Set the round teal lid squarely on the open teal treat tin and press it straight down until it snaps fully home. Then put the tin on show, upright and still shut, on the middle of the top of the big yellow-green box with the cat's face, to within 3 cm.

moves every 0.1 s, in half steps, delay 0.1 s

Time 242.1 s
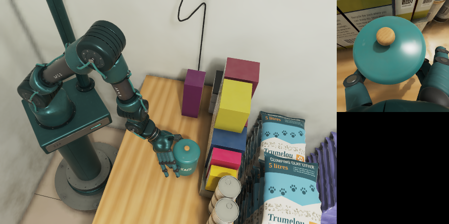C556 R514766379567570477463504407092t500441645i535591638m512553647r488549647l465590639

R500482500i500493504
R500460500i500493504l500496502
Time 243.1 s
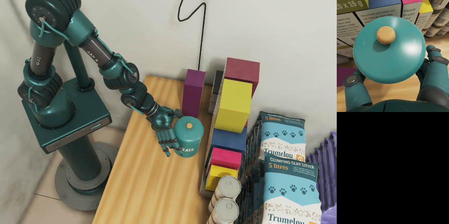C556 R514728384567570477463504407092t500441645i535578645m512553647r488549647l465582644

R502384524
R504384524498498499500
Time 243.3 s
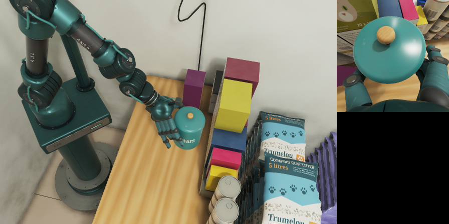C556 R514716387567570477463504407092t500441645i535578645m512553647r488549647l465582644

R504384524498490499500
R506384525500484500500
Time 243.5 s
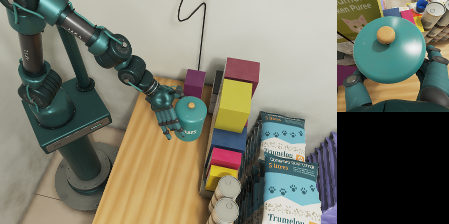C556 R515704389567570477464504407092t500441645i535578645m512553647r488549647l465582644

R508386522500482500500
R513386523500480500500
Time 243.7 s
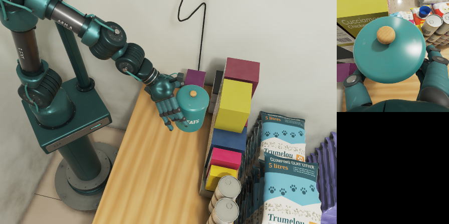C556 R515692392569570481470504405092t500441645i535578645m512553647r488549647l465582644

R520384523501480498500
R530388520501482498500
